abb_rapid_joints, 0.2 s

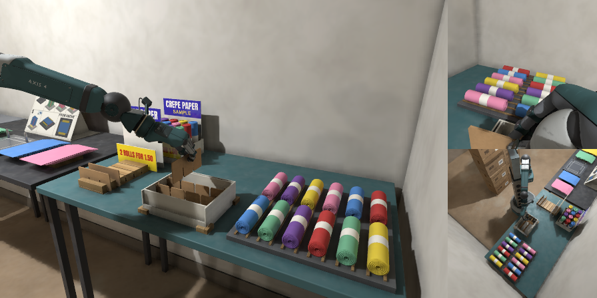R joints 108 36 76 15 47, -142 -726 150, 30 -51 -81, -81 -58 7, 0, tips 15 41 124, 21 53 125, 5 54 125. Torso joints 480. Base. Camera -887 -485 432, 85 -41 -32, -43 -90 0
MoveAbsJ [108.2,36.3,75.7,15.2,47.3], vmax, fine, tool0;
g_MoveTo 0.0;
Set_thumb [15.2,40.9,124.0];
Set_index [21.2,53.0,125.0];
Set_middle [4.6,53.9,124.8];
Set_torso [480.0];
Set_base [0.0,0.0,0.0];

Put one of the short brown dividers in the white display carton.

MoveAbsJ [108.5,37.5,76.8,11.9,48.3], vmax, fine, tool0;
g_MoveTo 0.1;
Set_thumb [16.2,59.2,116.8];
Set_index [19.4,40.9,119.0];
Set_middle [4.3,48.1,120.9];
Set_base [0.1,0.0,0.0];
